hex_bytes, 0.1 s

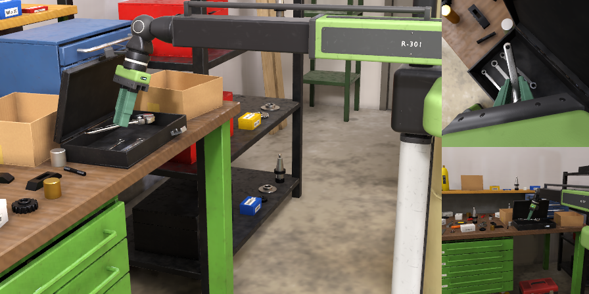R -283 519 1789, -29 94 -19, -60 -2 80, 21. Camera 606, -1 32 95, 100 3 0

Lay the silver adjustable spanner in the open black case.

7318BF7B37E580585AFFE
